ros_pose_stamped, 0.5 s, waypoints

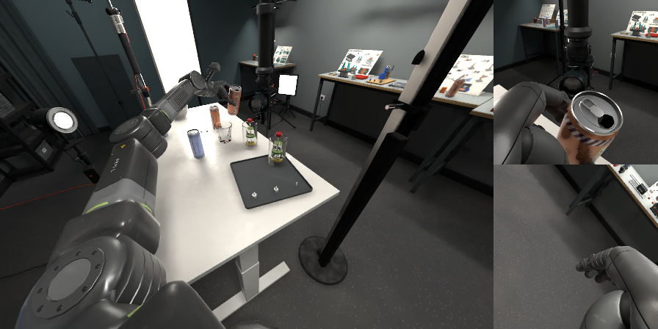R 356 -429 300, 0 0 -100, 100 0 0, 96, tips 15 -12 123, 21 106 124, 4 106 125, -13 107 122, -28 104 102. L 660 613 218, 57 -36 -74, -74 -61 -28, 42, tips 15 -17 124, 24 -73 125, 6 -76 125, -10 -42 56, -22 -41 51. Base. Head 39 36. Camera 94 57 461, 59 52 -63, 63 -77 -4
right_pose: {position: {x: 0.3563, y: -0.4286, z: 0.3001}, orientation: {x: -0.707, y: -0.707, z: 0.001, w: 0.001}}
right_gripper: {position: 0.0960}
right_thumb: {thumb_x: 0.0149, thumb_y: -0.0120, thumb_z: 0.1231}
right_index: {index_x: 0.0211, index_y: 0.1056, index_z: 0.1242}
right_middle: {middle_x: 0.0039, middle_y: 0.1063, middle_z: 0.1253}
right_ring: {ring_x: -0.0125, ring_y: 0.1067, ring_z: 0.1216}
right_little: {little_x: -0.0282, little_y: 0.1044, little_z: 0.1022}
left_pose: {position: {x: 0.6603, y: 0.6130, z: 0.2180}, orientation: {x: 0.822, y: -0.442, z: 0.358, w: 0.024}}
left_gripper: {position: 0.0422}
left_thumb: {thumb_x: 0.0149, thumb_y: -0.0170, thumb_z: 0.1242}
left_index: {index_x: 0.0242, index_y: -0.0730, index_z: 0.1250}
left_middle: {middle_x: 0.0064, middle_y: -0.0756, middle_z: 0.1251}
left_ring: {ring_x: -0.0101, ring_y: -0.0424, ring_z: 0.0561}
left_little: {little_x: -0.0217, little_y: -0.0414, little_z: 0.0512}
base: {forward: 0.0000, left: 0.0000, turn_left: 0.000}
head: {pan: 0.689, tilt: 0.623}

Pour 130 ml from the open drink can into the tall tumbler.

right_pose: {position: {x: 0.3566, y: -0.4291, z: 0.2997}, orientation: {x: -0.707, y: -0.707, z: 0.000, w: 0.001}}
left_pose: {position: {x: 0.6893, y: 0.5917, z: 0.1361}, orientation: {x: 0.788, y: -0.530, z: 0.313, w: -0.016}}
left_gripper: {position: 0.0274}
left_thumb: {thumb_x: 0.0189, thumb_y: -0.0430, thumb_z: 0.1182}
left_index: {index_x: 0.0226, index_y: -0.0603, index_z: 0.1222}
left_middle: {middle_x: 0.0060, middle_y: -0.0614, middle_z: 0.1210}
left_ring: {ring_x: -0.0106, ring_y: -0.0419, ring_z: 0.0564}
left_little: {little_x: -0.0209, little_y: -0.0405, little_z: 0.0520}
head: {pan: 0.687, tilt: 0.621}
